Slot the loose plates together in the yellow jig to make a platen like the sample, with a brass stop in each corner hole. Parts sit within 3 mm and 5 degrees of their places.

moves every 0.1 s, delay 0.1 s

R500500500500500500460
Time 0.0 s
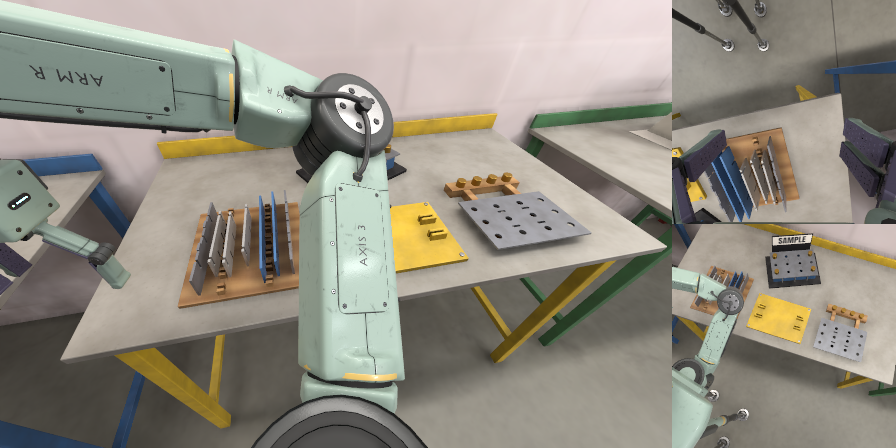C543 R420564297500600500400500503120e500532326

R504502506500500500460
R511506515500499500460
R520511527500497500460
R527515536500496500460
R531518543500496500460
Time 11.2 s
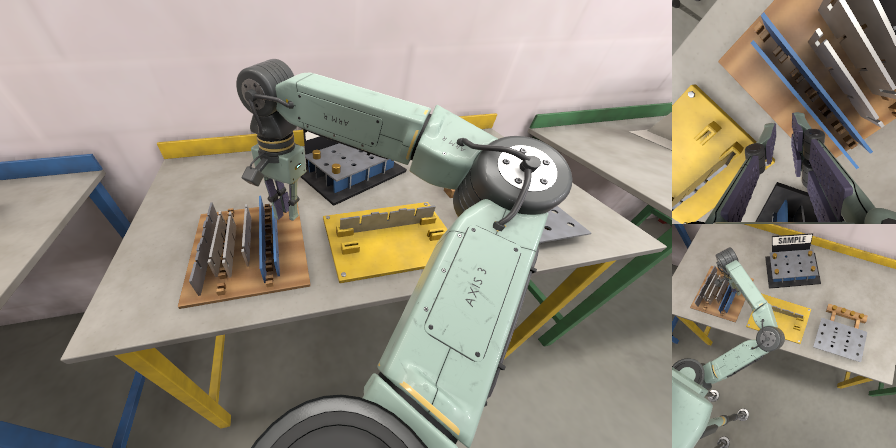C543 R466592361500600500409500542018e545545319

R447501491500477500500
R447502491500478500500
R446502490500478501500
R446501490500477501500
R451501491500479501500
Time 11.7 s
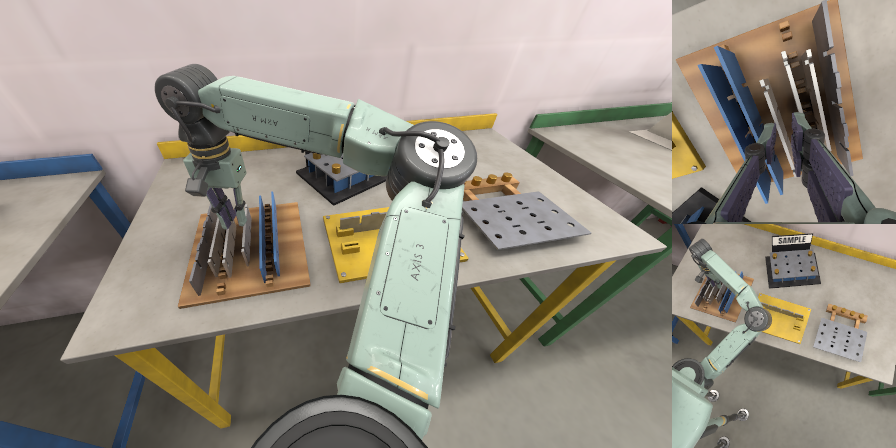C543 R439593356500600500400500503018e524546329

R458501492500483501500
R471501494501488501500
R482500496501492500500
R492500499
hold
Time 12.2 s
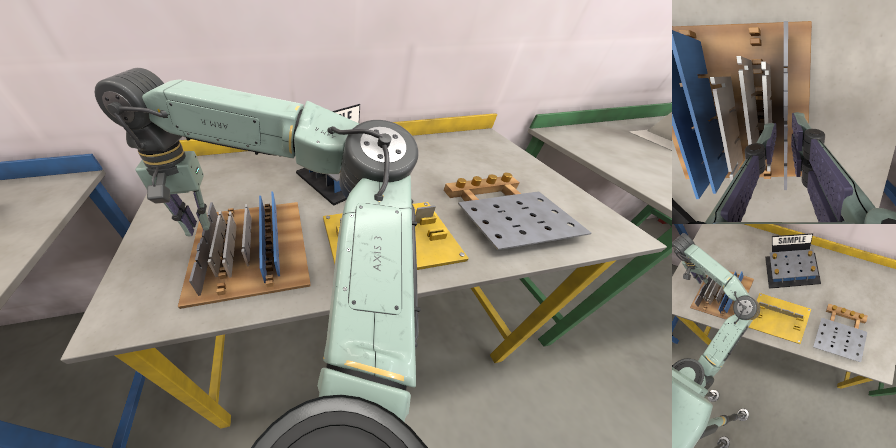C543 R425593353501600500401501483018e511547332

R500500500500500501500
hold
R500501500
R500507501
R500513501
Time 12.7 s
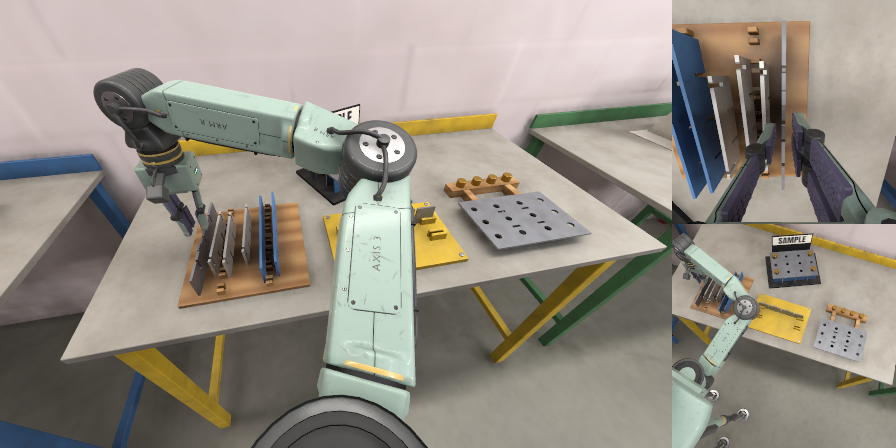C543 R425594353500600500401500483018e512548332

R501516500
R501516500
R500515500
R500514500
R500512500
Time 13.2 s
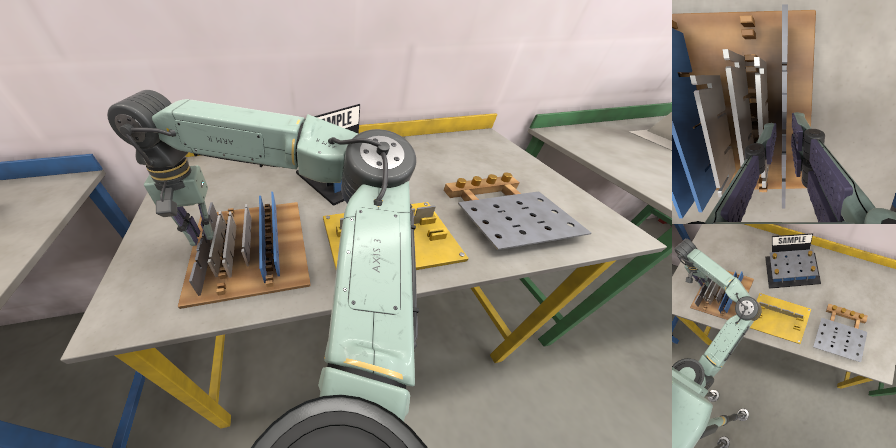C543 R425602353500600500401500483018e513551333

R500510500
R500505500
hold
hold
R500500500500500500482
hold
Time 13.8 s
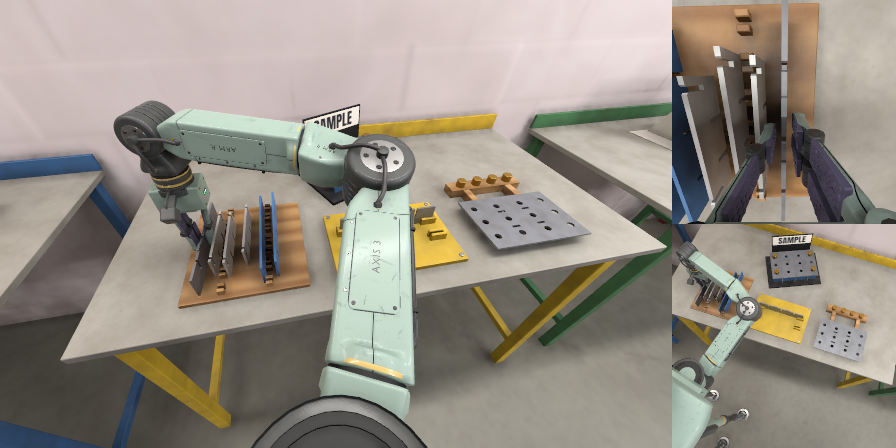C543 R425604353500600500401500483018e513553334

hold
hold
hold
hold
hold
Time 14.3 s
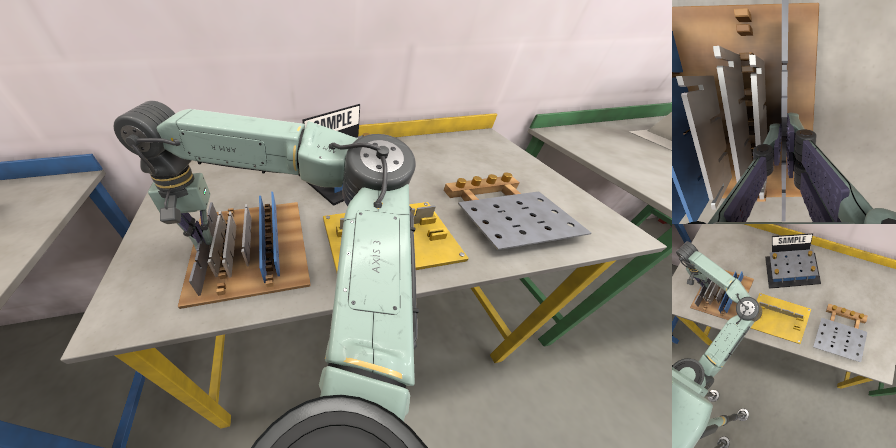C543 R425604353500600500401500483005e513553334

hold
hold
hold
R500488500
R500474500
R501458500
